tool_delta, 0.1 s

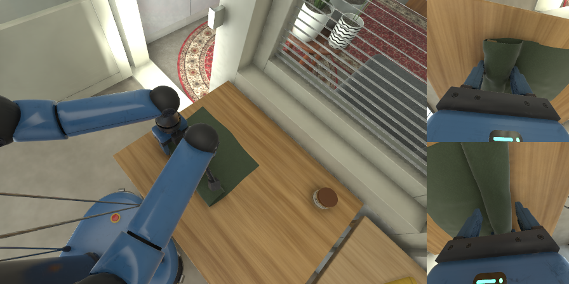R 1 636 218, -6 100 7, -76 0 -65, 73. L -69 661 304, 4 100 -5, 76 0 65, 56. Base. Camera 679, 9 90 43, 100 -9 0

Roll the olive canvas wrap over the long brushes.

R501501510 L500500500500500500498
